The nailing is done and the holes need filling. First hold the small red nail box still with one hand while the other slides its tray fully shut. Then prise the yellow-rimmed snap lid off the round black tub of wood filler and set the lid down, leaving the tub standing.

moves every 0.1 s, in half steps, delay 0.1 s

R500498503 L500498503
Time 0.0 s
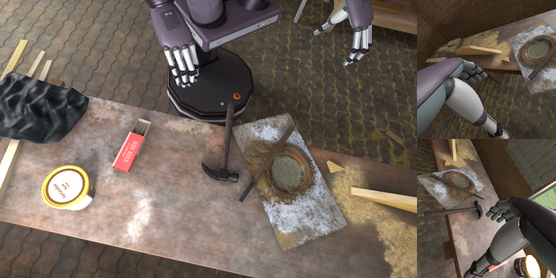C564 R495627371500600500555500417114t515476637i521609641m504609641r487610636l472611618e480560482 L607625396500600500445500583115t515524637i521391641m504391641r487390636l472389618e562568505

Le510494503
Le529486512
Le545478517
Le551478519
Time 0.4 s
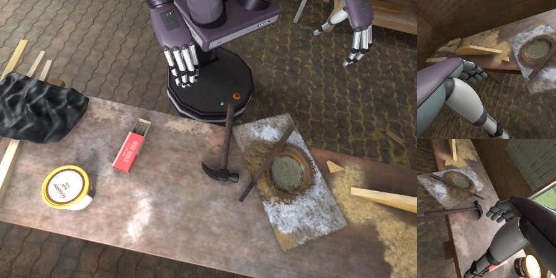C564 R495627371500600500555500417114t515476637i521609641m504609641r487610636l472611618e480559481 L607625396500600500445500583115t515524637i521391641m504391641r487390636l472389618e564567506

L500498503e552480517
Le555482517
Le556484515
Le556486513
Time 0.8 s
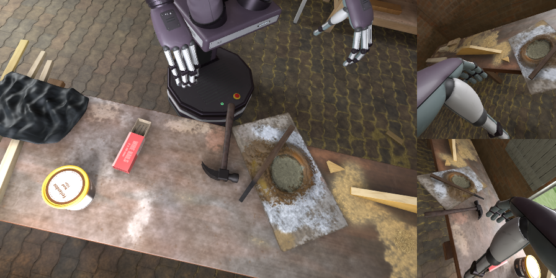C564 R495627371500600500555500417114t515476637i521609641m504609641r487610636l472611618e480560481 L607625396500600500445500583115t515524637i521391641m504391641r487390636l472389618e573563509

Le556490513
Le556492510
Le557494508
L500498503e555496507
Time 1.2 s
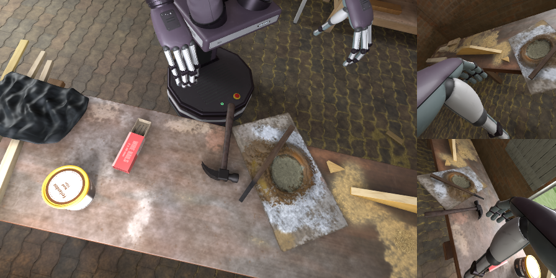C564 R495627371500600500555500417114t515476637i521609641m504609641r487610636l472611618e480560481 L607625396500600500445500583115t515524637i521391641m504391641r487390636l472389618e583561511

Le554498506
Le552500504
Le552502502
Le550504500
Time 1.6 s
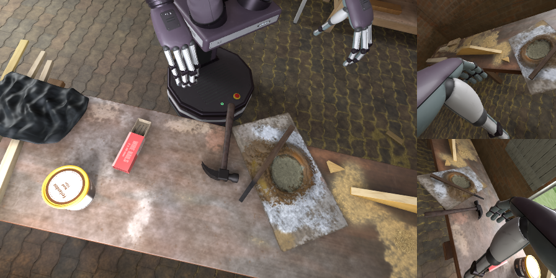C564 R495627371500600500555500417114t515476637i521609641m504609641r487610636l472611618e480560481 L607625396500600500445500583115t515524637i521391641m504391641r487390636l472389618e593560512

Le548506499
Le547508498
L500500503e545510497
Le545510497
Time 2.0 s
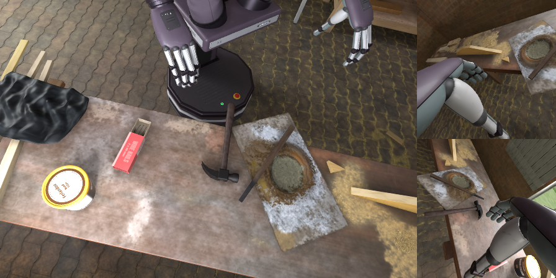C564 R495627371500600500555500417114t515476637i521609641m504609641r487610636l472611618e480560481 L607625396500600500445500583115t515524637i521391641m504391641r487390636l472389618e602561512

Le545512497
Le544512496
Le545514494
Le544516491
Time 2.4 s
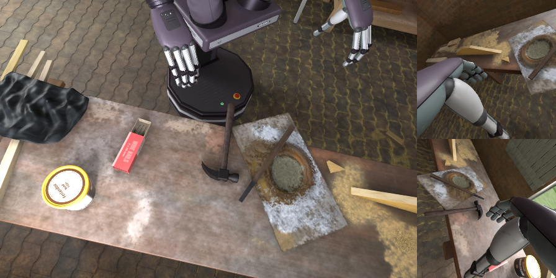C564 R495627371500600500555500417114t515476637i521609641m504609641r487610636l472611618e480560481 L607625396500600500445500583115t515524637i521391641m504391641r487390636l472389618e610563511

Le544520491
Le546522490
Le547524488
Le539520489
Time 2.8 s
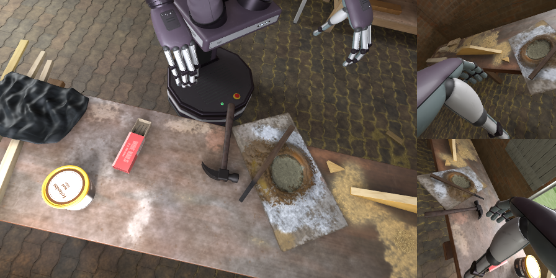C564 R495627371500600500555500417114t515476637i521609641m504609641r487610636l472611618e480560481 L607625396500600500445500583115t515524637i521391641m504391641r487390636l472389618e618567510

L500498503
Re511496499
Rt500502501i500498500m500498500r500498500l500498501
R494506498t500511502i500488500m500488500r500488500l501490502 L477506500
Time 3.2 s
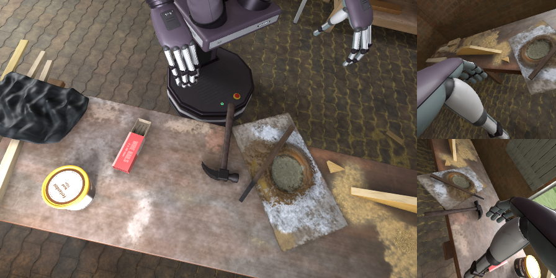C564 R495627371500600500555500417114t515476637i521609641m504609641r487610636l472611618e481559481 L607625396500600500445500583115t515524637i521391641m504391641r487390636l472389618e623569509

R487520487m500488500r500488500 L444518495
R477536477t500513501i500488500m500488500r500488500l500486501 L407530490
R472548474t500504500i500499500m500499500l500495500 L389538488
R471554473t500512502i500494500m500497500r500495500l500496500 L381540487
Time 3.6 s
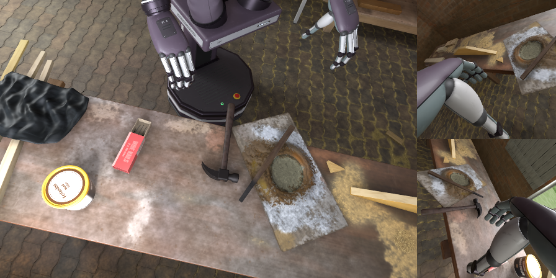C564 R492631368500600500555500417091t515490640i521595641m504596641r488596636l473596621e482559478 L596629394500600500445500583115t515524637i521391641m504391640r487390636l472389618e620569505

R471554473t500505500m500495500r500495500l500497500 L380542489
R472554471t500503500m500495500 L380540489e455522440
R472552471t500499499i500497500m500495500r500497500 L380540489
R470554470t500509501i500493500m500497500 L379540490
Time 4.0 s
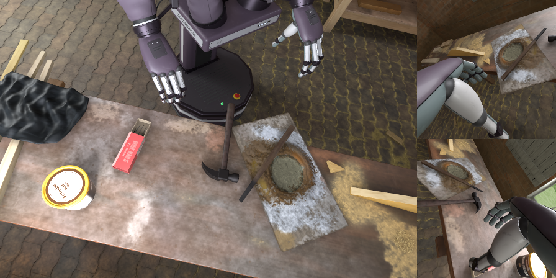C564 R487641362500600501555500417081t515495640i521591641m504592641r488590636l473592621e482561470 L575636392500600500445500583115t515524637i521391641m504391641r487390636l472389618e612572496

R470552470t500499500i500499500m500499500 L377540489
R469552469499498502500t500498499m500499500 L379538490497506508500
R469550469497494500500i500502500 L382538490492514517500e467524464
R469548469497488500500 L385536493489518524500e483522472
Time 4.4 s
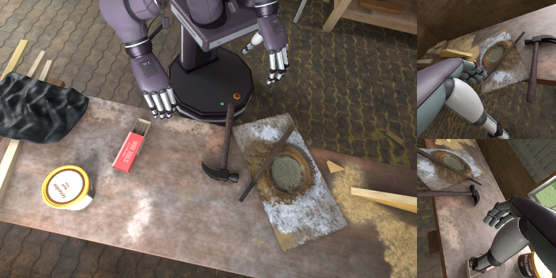C564 R481651356500600500556500417078t515496640i521589641m504589641r488590636l473592621e482563461 L552644389498600499446500584115t515524637i521391641m504391641r487390636l472389618e602577486

R467548467497480500500 L384536494487520527500
R468546466499476502500 L382536493485520529500
R465546463498474503500e482544431 L382536493485522529500
R466544462496474502500 L385538493487522530500
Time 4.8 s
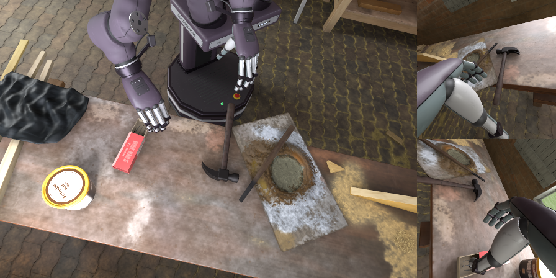C564 R475660350499600500566500425079t515495639i521589641m504589641r488590636l473592621e481569449 L530651387481598493457499590115t515524637i521391641m504391640r487390636l472389618e598580481

R465542460496474502500 L385536493487522530500
R465540460497476500500 L383536491488520529500e476540462
R464536458497476500500 L382536493487520527500e473546459
R461532455497474500500 L382538493485520529500
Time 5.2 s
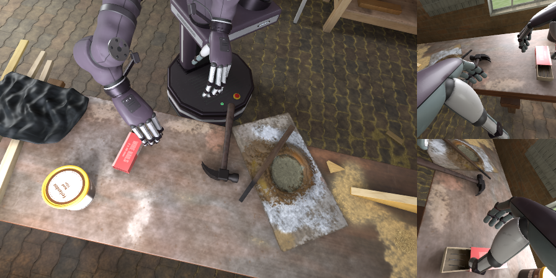C564 R469668342499600498577500436079t515495639i521589641m504589641r488590636l473592621e478578437 L508657384464593489470499595115t515524637i521391641m504391641r487390636l472389618e594586475

R460528454496474502500 L383538491485522529500
R459520451498474503500 L383538491487522530500
R459512448498474503500 L383538491487522530500
R461504452498474503500 L393538491487520530500e476594449
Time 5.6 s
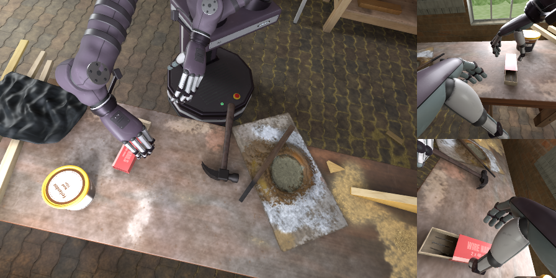C564 R462673333498600496586500450079t515495639i521589641m504589641r488590636l473592621e474590426 L486664383447584488483503598115t515524637i521391641m504391640r487390636l472389618e588595468

R467496457497476500500 L408536492487520530500e489608449
R474496468497476500500 L429532494485520529500
R484498478497476500500 L452528496485520529500
R490500490498480503500 L474518498490514523500
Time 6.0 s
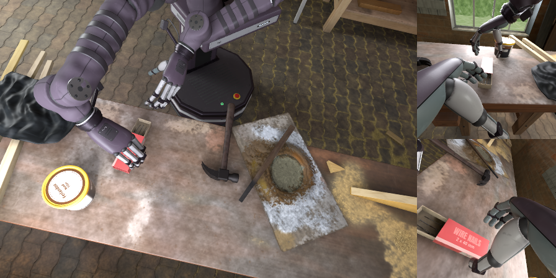C564 R456674325498600494593499464079t515495639i521589641m504589641r488590636l473592621e472608415 L468670381432573490495509599115t515524637i521391641m504391640r487390636l472389618e585612460

R496500499499490502500
L500498500498502506500
hold
hold
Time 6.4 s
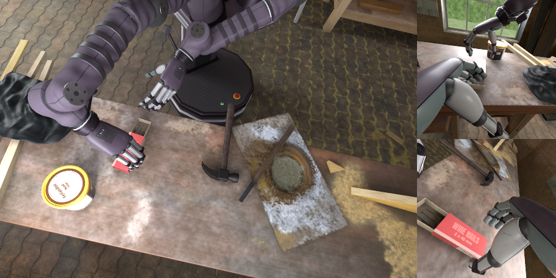C564 R455674324498600493596500470079t515495639i521589641m504589641r488590636l473592621e473618411 L466672381426567491499512599115t515524637i521391641m504391640r487390636l472389618e588622456

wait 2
R502496504
R502494507 L502496504
R504494508
hold
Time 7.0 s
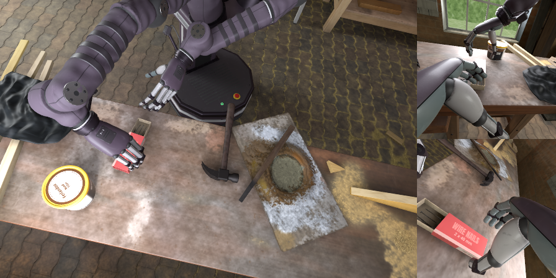C564 R455674324498600494595500470079t515495639i521589641m504589641r488590636l473592621e473618411 L466672381426567491499512599115t515524637i521391641m504391640r487390636l472389618e588623456

hold
hold
R503508502t500501501r500498500l500498500 L504504501
R504518501500502500500t500505501i500497500m500498500r500496500l500496500 L506510499
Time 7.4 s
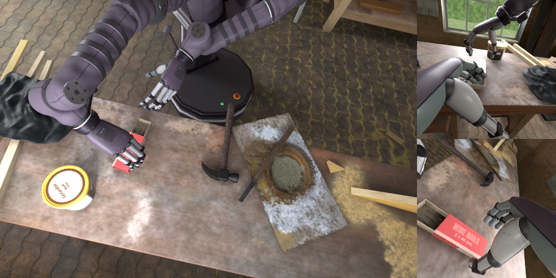C564 R455674324498600493595500470079t515495639i521589641m504589641r488590636l473592621e473616412 L466672381426567491499512599115t515524637i521391641m504391640r487390636l472389618e588623456

R504534501t500504500i500496500m500496500 L506524499
R503540502t500505500i500497500m500498500r500496500l500496500 L502532501
R502540504t500502500i500496500m500496500 L500538503
R501534506t500503500m500498500r500495500l500495500 L500536503
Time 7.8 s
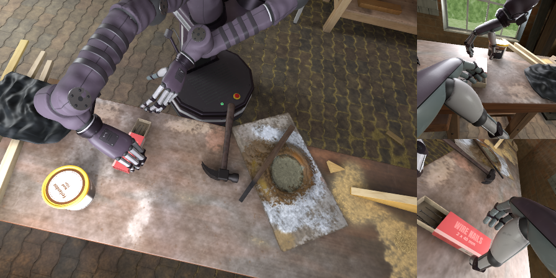C564 R456679324498600494595500469071t516500640i521585641m504586641r488585636l473588621e472617412 L467676380426567491499512599115t515524637i521391641m504391640r487390636l472389618e589626455

R499526504t500510500i500494499m500496499r500495500l500495500 L500530503
R499518504t499508500i500491500m500490500r500490500l500491500 L500524503
R500508503t499509500i500488500m500488500r500488500l500489500 L502516501e502528497
Rt500506499i500490500m500488500r500495500l500495500 L502510501e502528497
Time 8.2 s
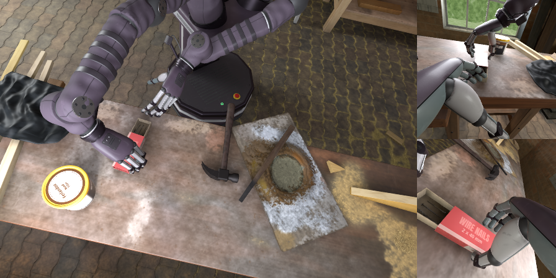C564 R455685324498600494595500469057t515508640i521579640m504581640r488578636l473581621e472618412 L467682380426567491499512599115t515524637i521391641m504391640r487390636l472389618e589632454

Rt500497500i500495500m500495500r500500499l500495500
Rt500499500i500499500m500500499r500499500l500496500 L500500503
Rt500509500i500496499m500499499r500499500
Rt501519498i500492498m500498499r500498500
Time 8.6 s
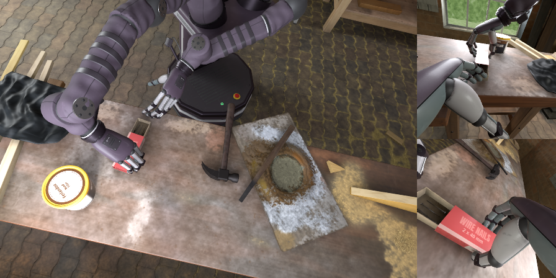C564 R455685324498600494595500469050t515506640i521571641m504572640r488573636l473572621e472618412 L467683380426567491499512599115t515524637i521391641m504391640r487390636l472389618e590635454

Rt501520498i500491498m500495499r500497499
Rt501521497i499487497m500491498l500497500
Ri499486497m500490498l500495500
hold
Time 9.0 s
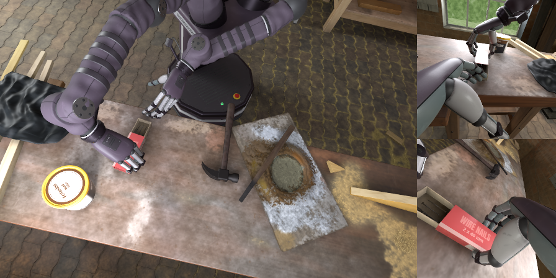C564 R455685324498600494595500469046t515510640i521571641m504572640r487572636l473570621e472618412 L467683380426567491499512599115t515524637i521391641m504391641r487390636l472389618e590635454

L498498496
Rm500493498 L495498486
L491498473
L487498465
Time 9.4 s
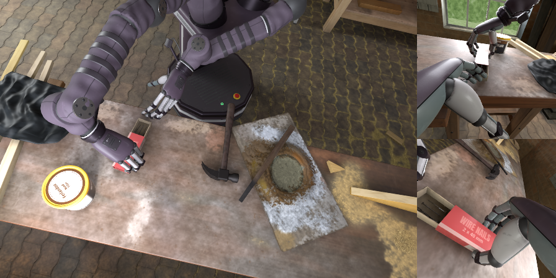C564 R455685324498600494595500469045t515509640i521570641m504570640r487571635l473566621e472618412 L467683379426567491499512599115t515524637i521391641m504391640r487390636l472389618e589635454

L487496457
L486496459
L487498457
L488498460
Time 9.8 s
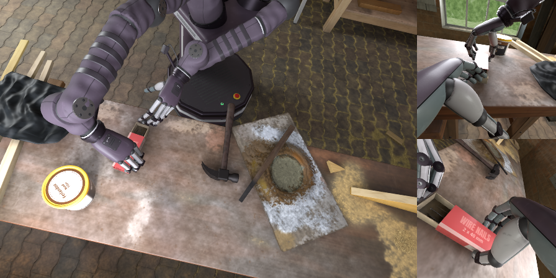C564 R455685324498600494595500469045t515510640i521570641m504570640r487571635l473566621e472618412 L464683372426567491499512599115t515524637i521391641m504391641r487390636l472389618e582635454

L490498467
L493496477
L495496486m500499500
L496496492
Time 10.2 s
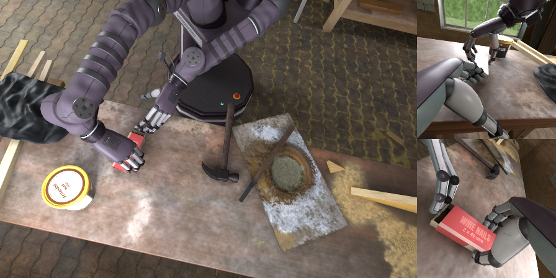C564 R455685324498600494595500469045t515510640i521570641m504570640r487571635l473566621e472618412 L462683365426567492499511599115t515524637i521391641m504391641r487390636l472389618e575636455

L499498494
L500498497
L500498497
Rt499520497i500488497r500498500 L500498497
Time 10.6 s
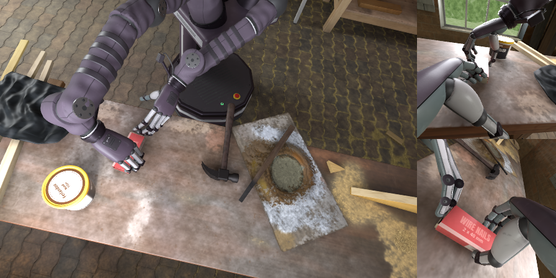C564 R455685324498600494595500469045t515510640i521570641m504570640r487571635l473566621e472618412 L462683363426567491499512599115t515525637i521391641m504391641r487390636l472389618e573636455

L500498497
L500498497
hold
L500498500
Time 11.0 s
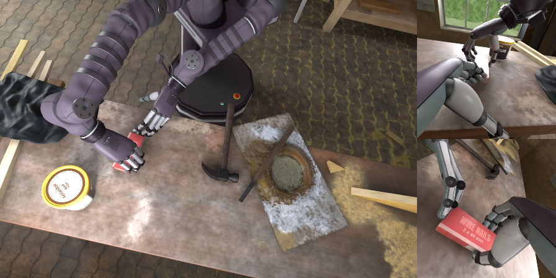C564 R455685324498600494595500469045t515509640i521570641m504570640r487571636l473566621e472618412 L461683362426567491499512599115t515525637i521391641m504392641r487390636l472389618e571636456

Lm500497499
Lm500496499
Lm500495499
Rt501515498i499491498m501494499
Rt500505500i500497500m500498500r500499500 L502498507m499494500
Rt500499500i500501500m500501500r500501500l500501500 L504496511
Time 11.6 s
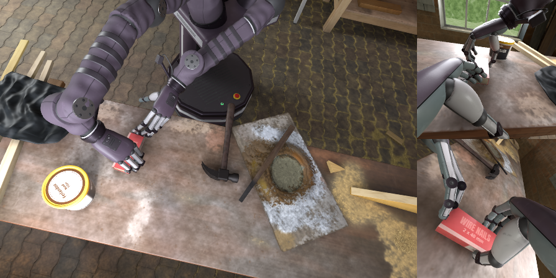C564 R455685324498600494595500469046t514509640i521570641m504570640r487571636l473566621e472618412 L461683362426567491499512599115t515525637i521391641m504393640r487390636l472389618e571636456

Rt500497500i500503500m500503500r500503500l500504500 L509492517m499494500
R502494504t500496500i500505500m500505500r500506500l500506500 L514486521
R502486504t500485499i500519499m500514500r500515500l500523500 L519476522499502494500m500501500
R502476504t501475499i500528499m500522500r500521501l500533500 L521466519499502489500m501503500e510438507
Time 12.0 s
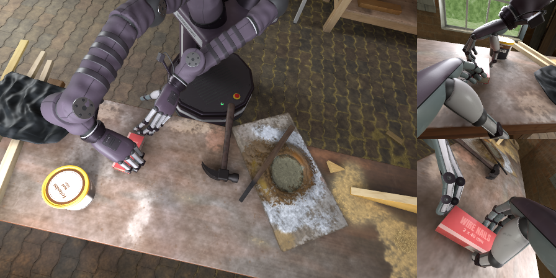C564 R455685324498600494595500469052t514506640i521573641m504574641r487574636l473569621e472618412 L462682364426567491498512599115t515525637i521391641m503387640r487390636l472389618e574635455

R502460504t501474497i500532499m500529500r500530500l500533498 L526458515498502483500m501503500
R501450506498502499500t501484498i500519500m500524500r500523499 L533458513498502483500m500502500
R497458518500512490500t500493498i500509500m500514499 L540458508498502483500m500501500
R493476532500524480500l500503499 L542458507498502483500
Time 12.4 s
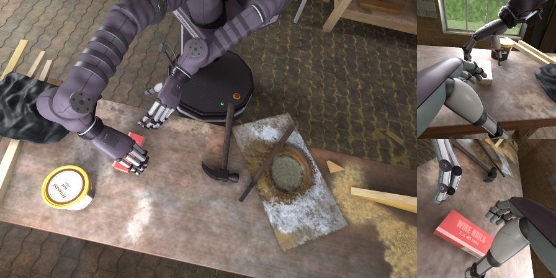C564 R455679324498600493595500469114t515477638i521608640m504605641r487606637l472608620e472616412 L467676366432572491501513599115t515524637i521391641m504390640r487390636l472389618e577623457

R484486543501534473500l500503499 L542460504496502482500
R479488547499536472500 L543462503496502482500
R473486545500536470500 L544464501499504482500
R468486541500536470500 L543464500499504482500
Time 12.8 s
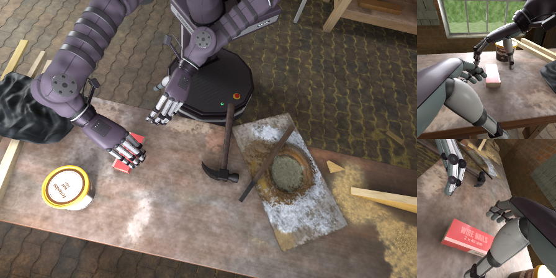C564 R454676330511599493587487453114t515476637i521610641m504610640r487610636l472611618e466605420 L475670367439579490503515599115t515525637i521391641m504390640r487390636l472389618e578611460

R461486538500536470500 L544464498498502483500
R457486533500536470500 L544466498496502482500
R454486528500536470500 L547466498496502482500
R451484521500536470500 L545468497498502483500
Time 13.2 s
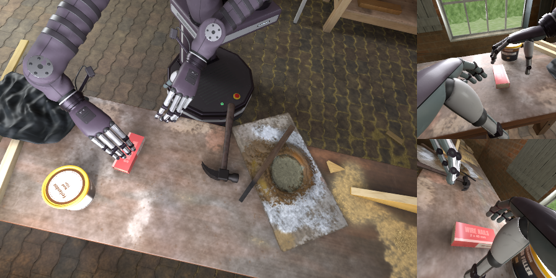C564 R448674336527596489571472435114t515476637i521610641m504610640r487610636l472611618e459600428 L483664366448585490506515599115t515525637i521391641m504390640r487390636l472389618e578603464

R449486517499536472500 L546468495498502483500
R450486512499536472500 L545468494498502483500
R450488510500536470500 L546468492496502482500
R450488507500536470500 L545468494498502483500
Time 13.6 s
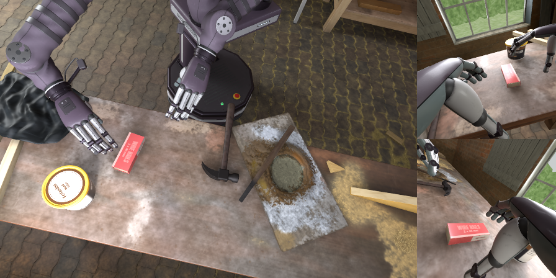C564 R440671338540589481548462421114t515476637i521610641m504610640r487610636l472611618e454600433 L492659364457590490509516598115t515525637i521391641m504390640r487390636l472389618e581599466

R449490501500536470500 L546470492498502483500
R450492497499538472500 L546470490498502483500
R450492492499536472500 L544470488498502483500
R452492491499536472500 L544470488498502483500
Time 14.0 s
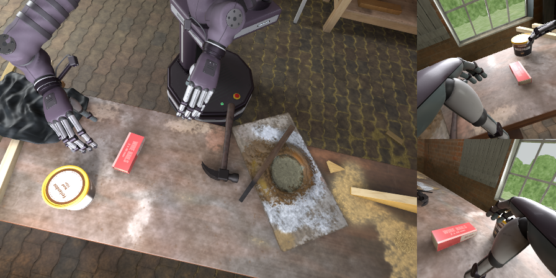C564 R431669338551581471521456413114t515476637i521610641m504610640r487610636l472611618e449601437 L500654362466593489512516598115t515525637i521391641m504390640r487390636l472389618e583597467

R455494486499536472500 L544472488498502483500
R458494483499538472500 L545472487496502482500
R460498480500538470500 L541476486496502482500
R463498476499536469500 L534478488498504483500
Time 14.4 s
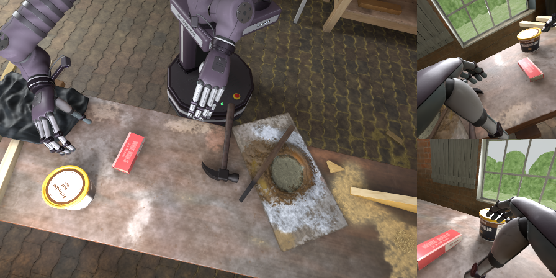C564 R423668334557571459493454411114t515476637i521610641m504610640r487610636l472611618e446603439 L509649360476596488515516598115t515525637i521391641m504390640r487390636l472389618e584596467

R465502473499536472500 L524482491498502483500
R469502469499536472500 L516488495498502483500
R477504465499538472500 L508490499
R481508463500538470500
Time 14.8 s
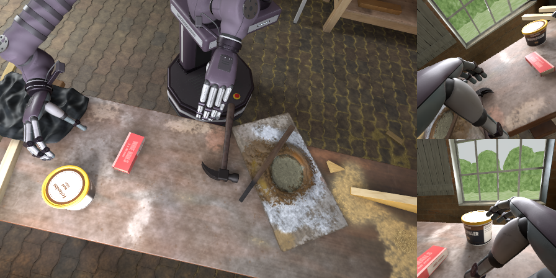C564 R416668328558560446465458416114t515476637i521610641m504610640r487610636l472611618e444606440 L515646357486598487518516597115t515525637i521391641m504390640r487390636l472389618e583597467

R486510462499536472500
R492512461499536472500
R500514464499536472500 L500498503
R505514471501536473500
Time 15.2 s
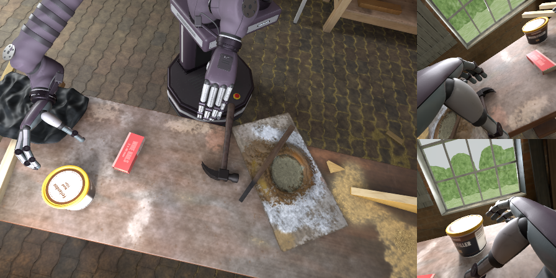C564 R413669320555550433440467427114t515476637i521610641m504610640r487610636l472611618e444607439 L515646357489598486519516597115t515525637i521391641m504390640r487390636l472389618e582597467

R506512479500530477500
R507508488499522484500
R504504495499512492500
hold
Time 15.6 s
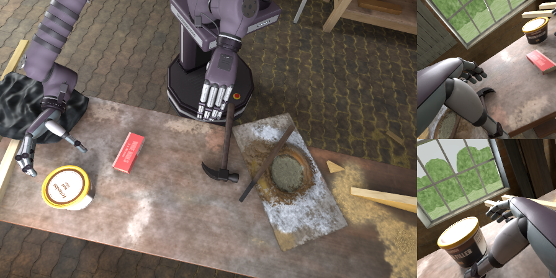C564 R413672315548542423423478440114t515476637i521610641m504610640r487610636l472611618e443607439 L515646357489598486519516597115t515525637i521391641m504390640r487390636l472389618e582597467

hold
R500498503500500500500
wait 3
Lt500503499i500496498m500499499
Lt500511495i500488493m500492496r500495497l500498499
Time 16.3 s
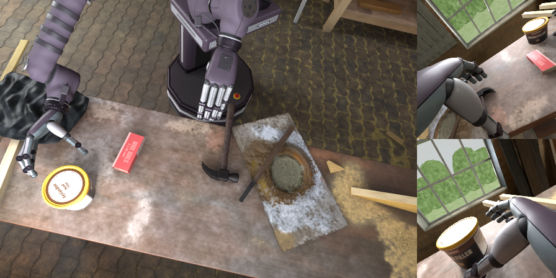C564 R414672314547541422421479442114t515476637i521610641m504610640r487610636l472611618e443607439 L515646357489598486519516597115t515525637i521391641m504390640r487390636l472389618e582597467

Lt500517490i500481487m500484490r500492495l499492495
Lt500519485i500486489m500482487r500482488l498484489
Lt500516486i500488490m500489490r500480486l498482485
Lm500491493l498488490
